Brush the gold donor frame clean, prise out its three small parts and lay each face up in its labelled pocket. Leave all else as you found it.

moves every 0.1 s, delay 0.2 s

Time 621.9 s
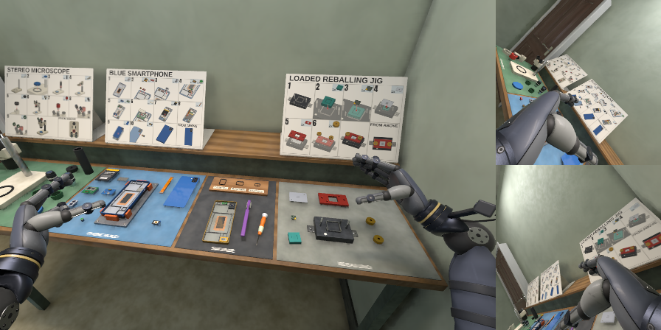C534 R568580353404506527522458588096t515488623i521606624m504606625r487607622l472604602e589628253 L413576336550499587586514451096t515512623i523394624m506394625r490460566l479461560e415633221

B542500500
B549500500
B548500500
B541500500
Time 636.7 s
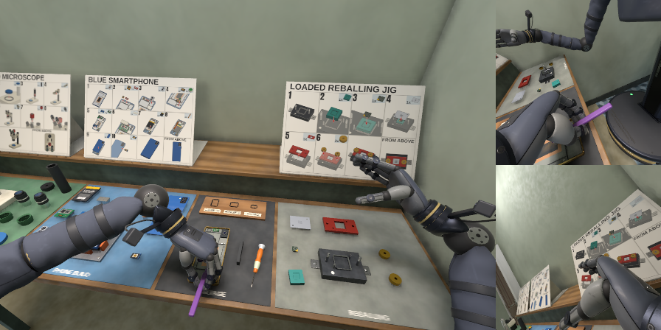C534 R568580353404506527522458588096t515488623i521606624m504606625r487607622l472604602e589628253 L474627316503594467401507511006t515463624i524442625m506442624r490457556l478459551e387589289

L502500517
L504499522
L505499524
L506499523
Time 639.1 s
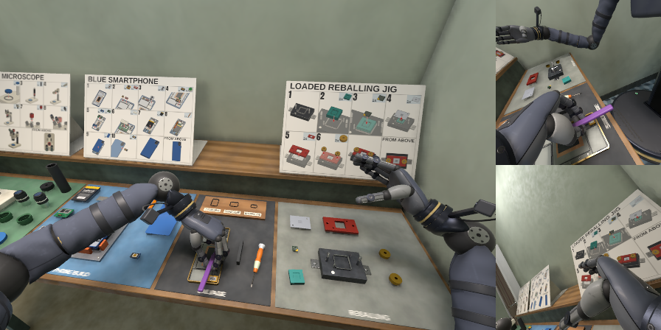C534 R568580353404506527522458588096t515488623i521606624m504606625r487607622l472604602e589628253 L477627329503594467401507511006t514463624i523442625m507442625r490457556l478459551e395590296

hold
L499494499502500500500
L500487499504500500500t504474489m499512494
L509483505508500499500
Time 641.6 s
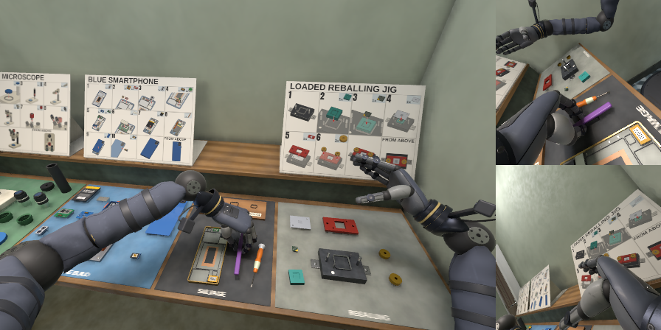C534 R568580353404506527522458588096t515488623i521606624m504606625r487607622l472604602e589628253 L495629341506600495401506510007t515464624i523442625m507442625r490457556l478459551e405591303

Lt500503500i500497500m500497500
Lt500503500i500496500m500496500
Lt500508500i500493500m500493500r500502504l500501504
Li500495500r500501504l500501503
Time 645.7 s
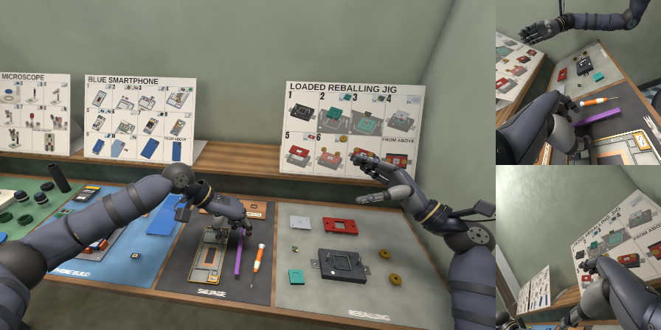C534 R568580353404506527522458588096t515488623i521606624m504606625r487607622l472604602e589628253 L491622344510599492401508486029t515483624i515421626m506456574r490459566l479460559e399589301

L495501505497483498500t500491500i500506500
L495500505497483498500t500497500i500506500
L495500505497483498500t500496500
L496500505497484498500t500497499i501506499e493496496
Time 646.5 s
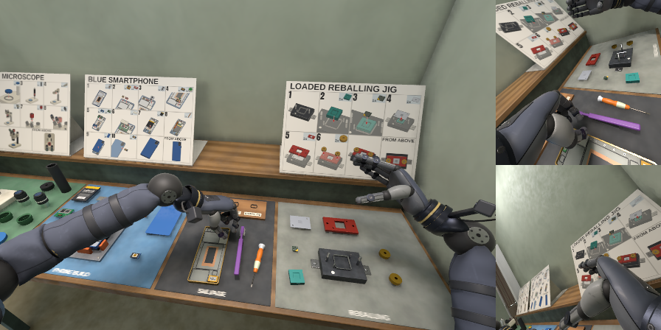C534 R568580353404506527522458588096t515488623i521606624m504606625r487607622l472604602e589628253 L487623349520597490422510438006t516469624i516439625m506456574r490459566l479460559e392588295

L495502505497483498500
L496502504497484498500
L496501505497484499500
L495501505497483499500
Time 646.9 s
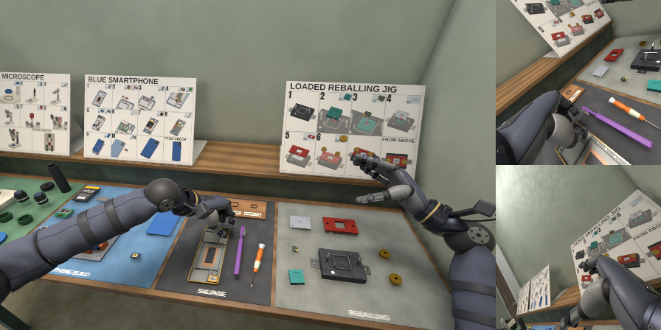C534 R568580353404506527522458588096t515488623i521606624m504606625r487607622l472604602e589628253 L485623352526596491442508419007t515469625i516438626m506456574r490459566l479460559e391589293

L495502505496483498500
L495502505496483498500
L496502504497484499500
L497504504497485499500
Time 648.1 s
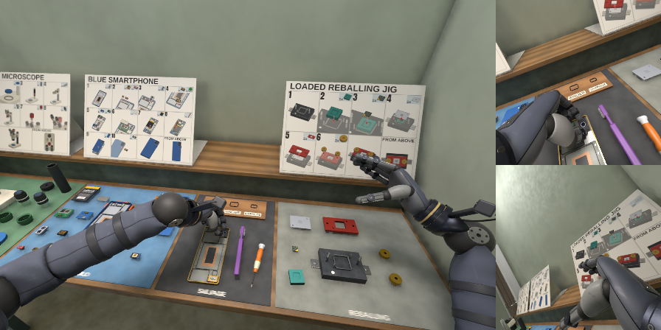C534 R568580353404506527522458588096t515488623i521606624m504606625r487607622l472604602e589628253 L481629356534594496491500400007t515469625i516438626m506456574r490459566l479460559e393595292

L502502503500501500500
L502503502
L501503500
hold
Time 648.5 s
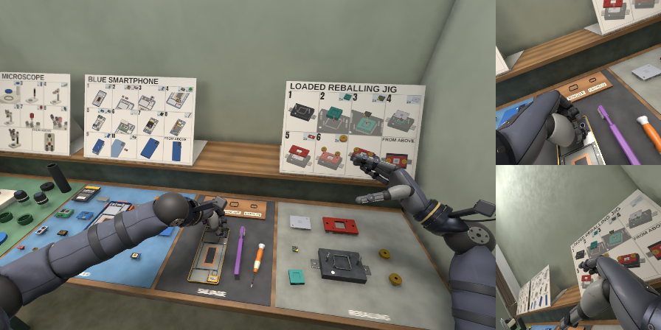C534 R568580353404506527522458588096t515488623i521606624m504606625r487607622l472604602e589628253 L482630357534594496490500401007t515469625i516438626m506456574r490459566l479460559e394596292

hold
Lt499496500i500504500
Lt499495500i500505500
Lt500494500i501506500
Li500500499
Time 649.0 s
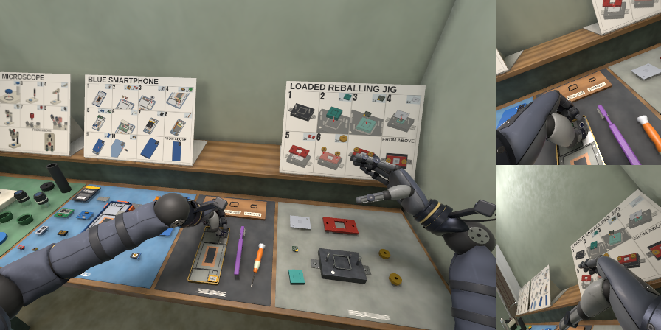C534 R568580353404506527522458588096t515488623i521606624m504606625r487607622l472604602e589628253 L482630357534594496490500401006t515469625i516439626m506456574r490459566l479460559e394596292

Lt500493497i501508497
L501498500t501487495i502514495m500500497r500500497l500500498
L501495500t502482493i504520493
L500493500t502484495i503517494m500500497r500500497l501500497
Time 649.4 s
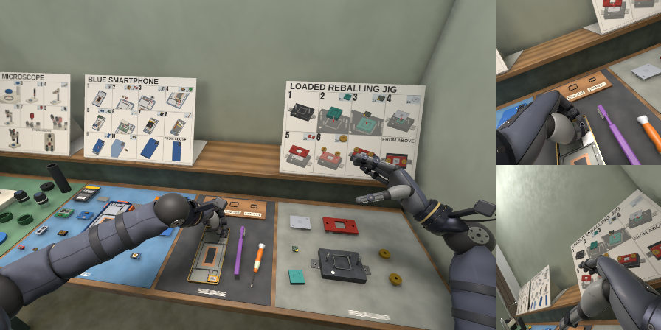C534 R568580353404506527522458588096t515488623i521606624m504606625r487607622l472604602e589628253 L482630357534594496490500401002t515466625i516440626m506456574r490459566l479460559e394596292

L500493500t501489497i501511496m500500497r500500497
L500495500t501491498i499509497m500500497l501499498
Lt502491497m500500497r500500497l500500498
Lm500500497l500500498
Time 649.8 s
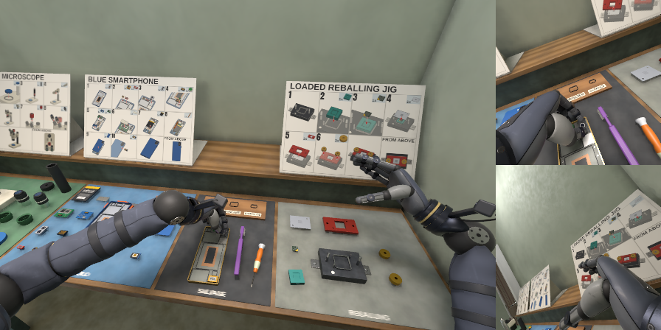C534 R568580353404506527522458588096t515488623i521606624m504606625r487607622l472604602e589628253 L482628357534594496490500401003t514466625i517442626m506456570r490459562l479460556e394595293

Lm500500497r500499497l500500498
L499499501
L498496505m500500497l500499498
L496493511
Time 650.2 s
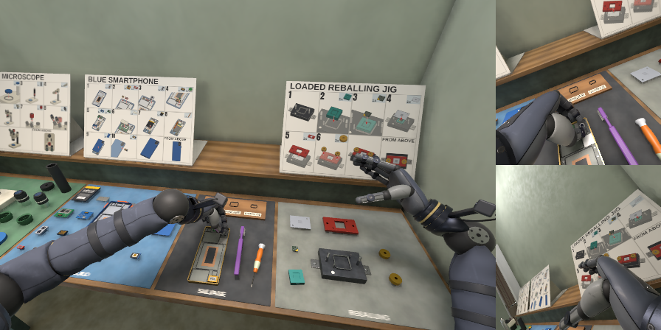C534 R568580353404506527522458588096t515488623i521606624m504606625r487607622l472604602e589628253 L482628357534594496490500401003t514467625i516442626m506456566r490459559l479460553e394595293

L492491522r499499499l500499499e502491507
L488491534501499500500e504490510
L485494542
L484497545500499500500
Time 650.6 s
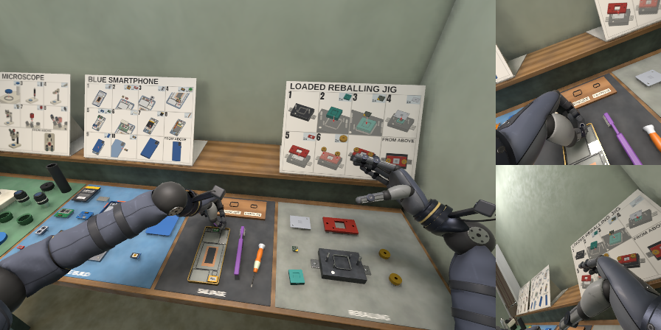C534 R568580353404506527522458588096t515488623i521606624m504606625r487607622l472604602e589628253 L480625362534594496490500401003t515467624i516442626m506456564r490458557l479459552e395593295

L484501544500498500500t501490497i501510496m500499500
L487505538t502488497i502512496r500499499
L492509526t501486496i502513495m500499499
L495510514501499500500t502484495i503515494m500500499
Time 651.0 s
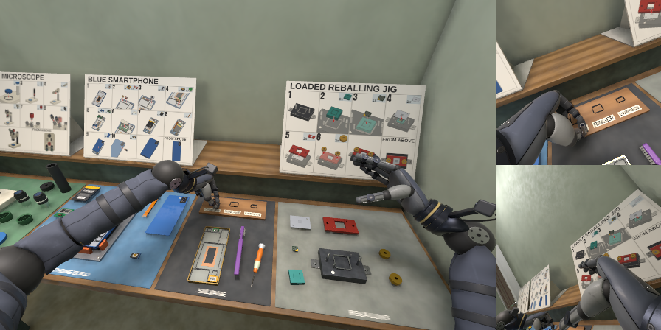C534 R568580353404506527522458588096t515488623i521606624m504606625r487607622l472604602e589628253 L473624381534594497491500400003t515467625i516442626m506456564r490458557l478459552e400590300

L498507505t502482494i503517494
Lt502488496i502511496l500499499
Lt501490497i500509497
Li501509497
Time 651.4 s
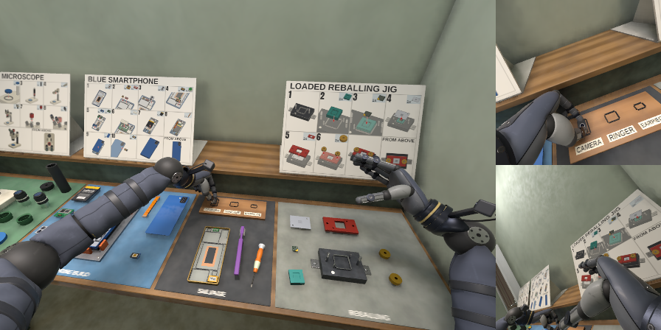C534 R568580353404506527522458588096t515488623i521606624m504606625r487607622l472604602e589628253 L471627389534594497492500400004t514467625i517442626m506455563r490457556l478459551e403591302

L500501500i501509497m500500501l500501501
L499502500500499500500
L499503499
L500503500500499500500
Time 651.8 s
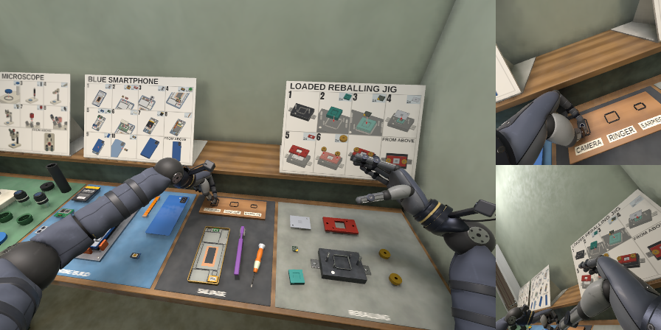C534 R568580353404506527522458588096t515488623i521606624m504606625r487607622l472604602e589628253 L471627389534594498492500400004t514467625i516442626m506455563r490457556l478458551e403591302

L501503501
hold
hold
L500502500t502493498i501505498m500500502r500501502l501500501
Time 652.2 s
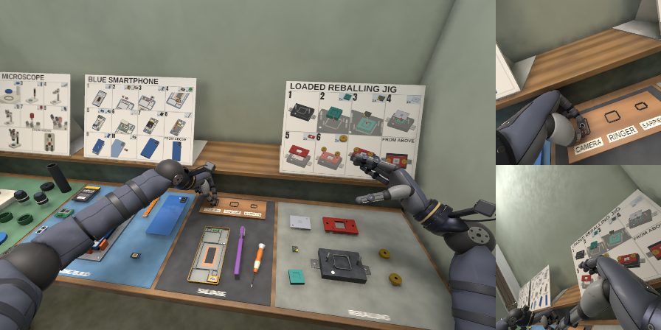C534 R568579353404506527522458588096t515488623i521606624m504606625r487607622l472604602e589628253 L471629390534594498494500400004t514467625i516442626m506455564r490457556l478459552e403592302

Lt501501499i500497499m500501503r500502506l502503503
Lt501506500i499492500m500501505r500502508l501501504
Li499491500m500501508l500501503
Lt500507500i499492500r500501504l500500502
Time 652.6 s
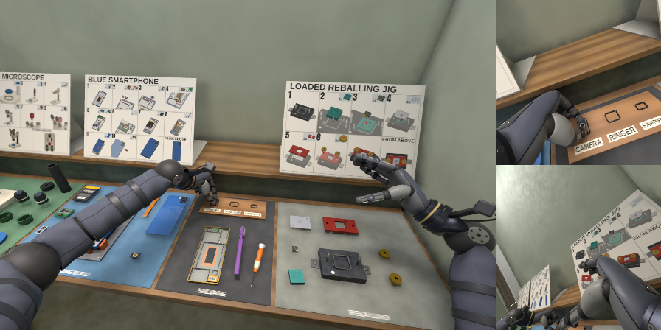C534 R568580353404506527522458588096t515488623i521606624m504606625r487607622l472604602e589628253 L471629389534594498494500400004t515467624i516441625m507455565r490458559l478460553e403592302

Lt500505500i500497500m500500505r500500502l500500502
hold
Li500501500r500500501l500500502
Lt500499500
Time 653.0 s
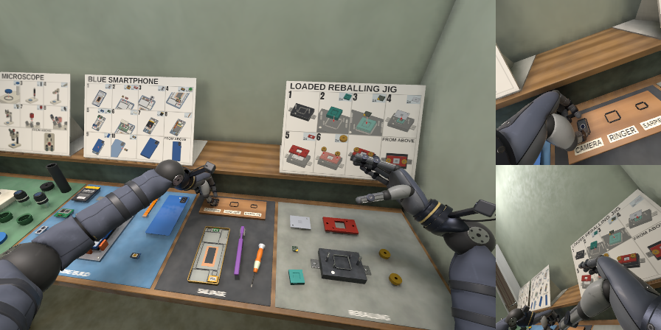C534 R568580353404506527522458588096t515488623i521606624m504606625r487607622l472604602e589628253 L471629389534594498494500400014t515473624i515432625m507456573r490460565l478461557e404592302

Ll501500502
hold
hold
L500500500
L500497499
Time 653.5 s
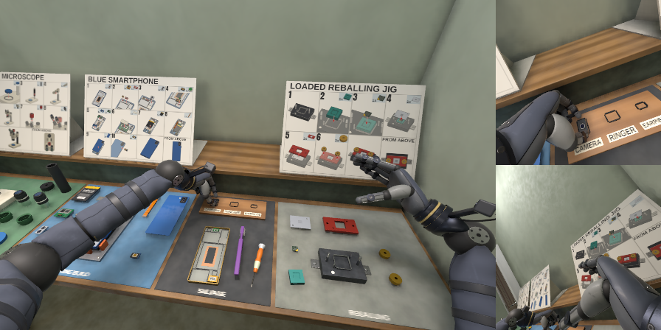C534 R568580353404506527522458588096t515488623i521606624m504606625r487607622l472604602e589628253 L471629389534594498494500400014t515473624i515433625m507456574r490460566l479461559e404592302

L500491498
L500487490500502500500t500496500i500504500
L501486476500507500500
L501489470500511500500i500504500
L501494473500515500500t500497500i500504500e484493491
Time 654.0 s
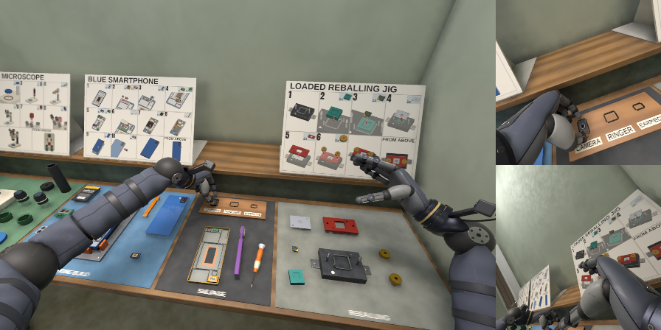C534 R568580353404506527522458588096t515488623i521606624m504606625r487607622l472604602e589628253 L471627388534594498494500400014t515473624i515433625m507456574r490460566l479461559e402591301

L502499476500518500500t500497500
L503500476500519500500t500501500i500501500
L504500476500519500500t500496499i501505499m500500499r500500499l500500499
L503500477500518500500t500498500i500501500m499500500r500500499l500501500
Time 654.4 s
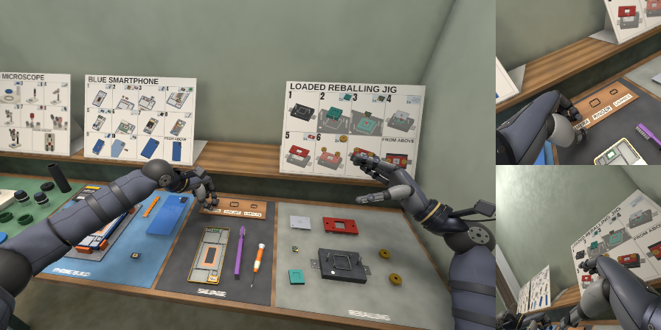C534 R568580353404506527522458588096t515488623i521606624m504606625r487607622l472604602e589628253 L472623375533594491472501404006t515468624i516439625m507456574r490460566l479461559e395589297

L503501477499518500500t500497499i500504499
L503501477499518500500t500493498i501508498m500500497r500500498l500500498
L503501477500518500500t499500500i500501500m501500500r500500501l500499500
L503501476500519500500t500497499i500502499m500500499r500500499l500499499
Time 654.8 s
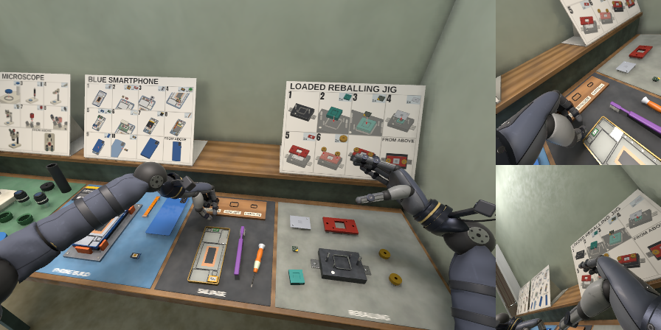C534 R568580353404506527522458588096t515488623i521606624m504606625r487607622l472604602e589628253 L473623366529594484449501414002t516466624i516441625m506456574r490460566l479461559e392588295

L504500476500519500500t500504502i499494502m500500502r500500501l500500502
L504500477500518500500
L503501477500518500500r500500501
L502502476500518500500
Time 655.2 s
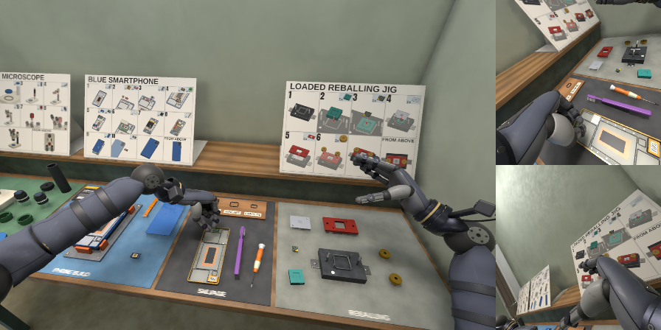C534 R568580353404506527522458588096t515488623i521606624m504606625r487607622l472604602e589628253 L474623354522594475424501435000t515463623i516445624m506456573r490460565l478461559e391589293

L503501475499518500500i500499500
L503500475499518501500
L504499475500518501500
L505500476500518500500
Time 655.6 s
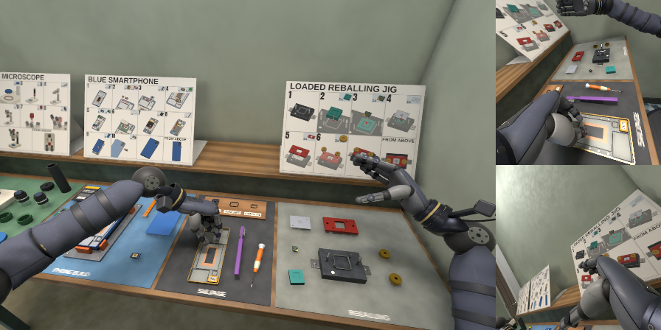C534 R568580353404506527522458588096t515488623i521606624m504606625r487607622l472604602e589628253 L475624343515594470409501458003t515466625i516441626m506456574r490460566l478461560e391590293

L506501477500518500500
L506501477500518500500
L506502478499518500500e506500506
L505506479499517500500
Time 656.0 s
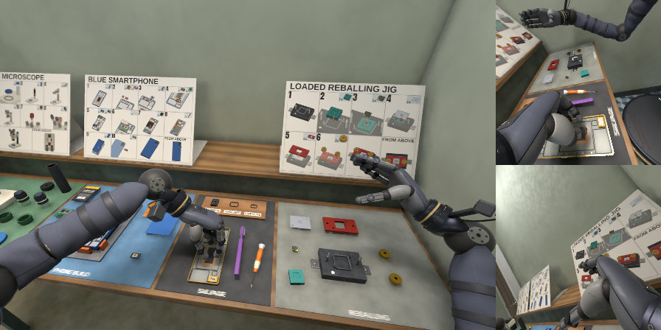C534 R568580353404506527522458588096t515488623i521606624m504606625r487607622l472604602e589628253 L477624332505595468401500484003t515466625i516440626m506456574r490460566l478461560e392591294

L503509484500513500500
L502512492
L501511497
L500506499
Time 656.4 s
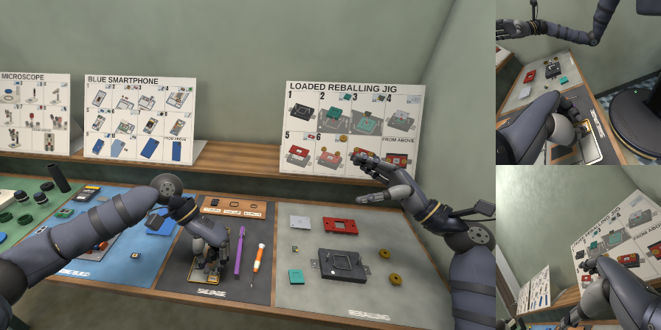C534 R568580353404506527522458588096t515488623i521606624m504606625r487607622l472604602e589628253 L479626323497595468400500509003t515466625i516440626m506456574r490460566l478461560e395592295

L500501500500500500500
hold
hold
L499501501
L499503502500501500500
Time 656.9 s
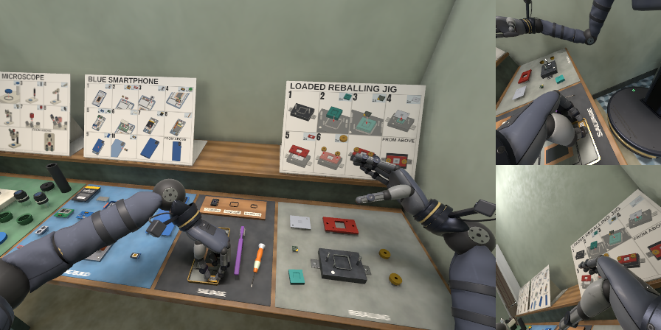C534 R568579353404506527522458588096t515488623i521606624m504606625r487607622l472604602e589628253 L479629322497595468401500510003t515466625i516440626m506456574r490460566l478461560e395593295

L499504501
L500503499
L500502499
hold
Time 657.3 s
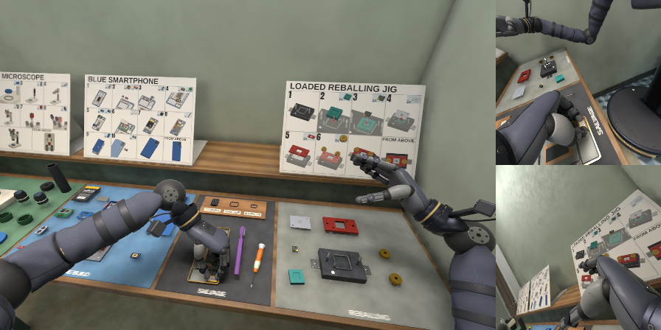C534 R568580353404506527522458588096t515488623i521606624m504606625r487607622l472604602e589628253 L479630323497595468401500511003t515466625i516442625m506456574r490460566l478461560e395593295

Lt500495500
Lt500494500i500499500
Lt500494500
Lt500494499
Lt500496498i500502499l501500499
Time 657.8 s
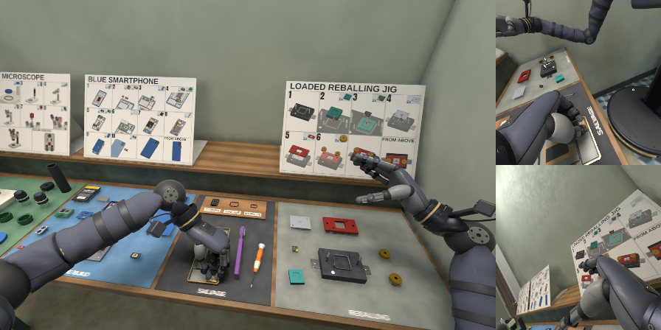C534 R568580353404506527522458588096t515488623i521606624m504606625r487607622l472604602e589628253 L479630323497595468401500511000t516463625i516442625m506456574r490460566l478461560e395593295

Lt500491497i501508498m500500498r500500498l501500498
Lt501486495i502513496m500500497r500500497l501500497
Lt501485494i502514495m500500497r500500497
Lm500500497r500500497l501500497
Lm500500497r500500497
Lm500500497r500500497l500500498
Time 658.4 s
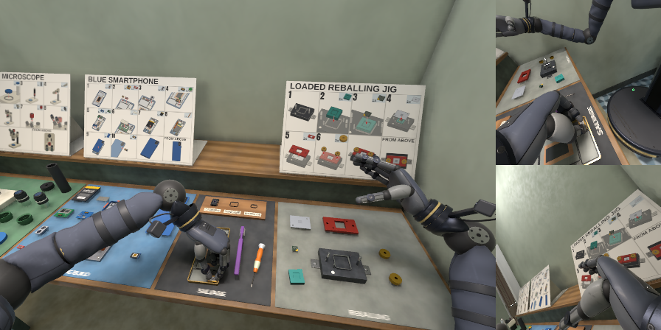C534 R568580353404506527522458588096t515488623i521606624m504606625r487607622l472604602e589628253 L479630323497595468401500511000t515462625i516442625m506456572r490460563l479461557e395593295

L499499499m500500497r500500497l500500498
L499496499
L500493500t501487496i502511496m500500497r500499497l500499498
L500493500t501491498i501507498m500500497l500499498
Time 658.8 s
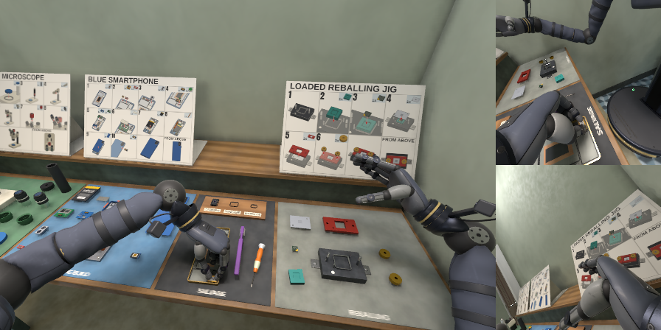C534 R568580353404506527522458588096t515488623i521606624m504606625r487607622l472604602e589628253 L479630323497595468401500511000t515462624i516442625m507456568r490460560l479461554e395593295

L500495500t501493498i501505498m500500497
Lr499498500l500499499
L500500500l500499500
Lm500500501
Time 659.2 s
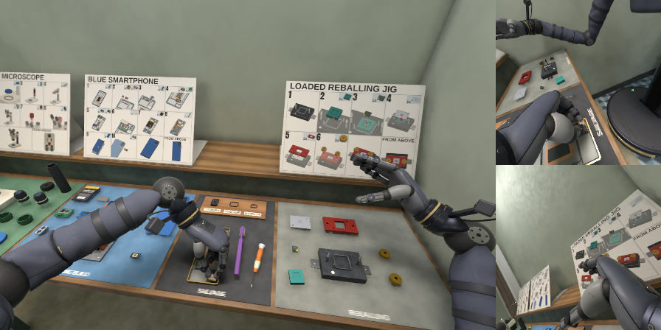C534 R568579353404506527522458588096t515488623i521606624m504606625r487607622l472604602e589628253 L479628323497595468401500511000t515462625i516442625m507456565r490459557l479460552e395592295

L500500501
L500497504
L501493510
L504490521502500500500
L506490531504500500500
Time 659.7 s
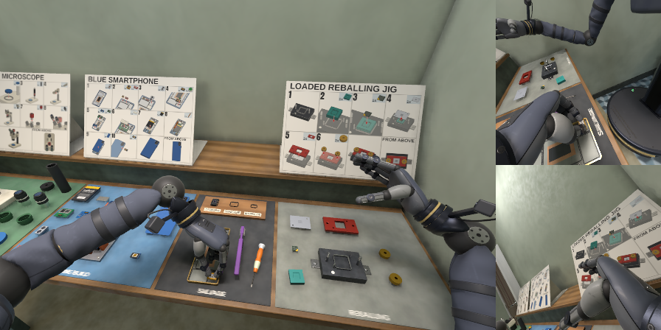C534 R568579353404506527522458588096t515488623i521606624m504606625r487607622l472604602e589628253 L479627323497595468401500511000t515462624i516441625m507456565r490458558l478459552e395592296

L507494539507500500500
L506498544509500499500
L505499546509500499500t501493498i501507498
L505499546509499499500t501491497i501508497m500500499
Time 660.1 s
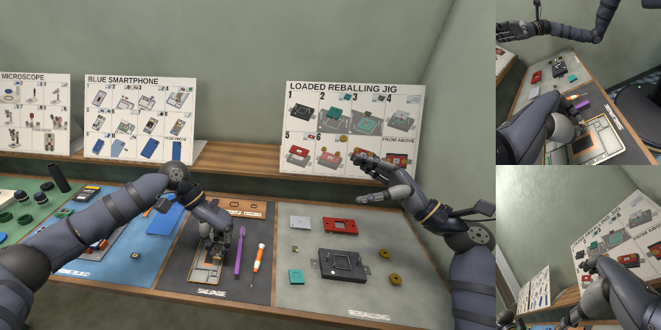C534 R568579353404506527522458588096t515488623i521606624m504606625r487607622l472604602e589628253 L481624336497596473401500511000t515462624i516441625m507456565r490458558l478459552e402590302

L507499547510499499500t501490497i501510497r500499499e523490516
L509499548510500499500t501488496i501511496m500499498l500500499e526487517
L509499548510500499500t502487495i502513496
L509499547510500499500t502485494i502514495r500500499
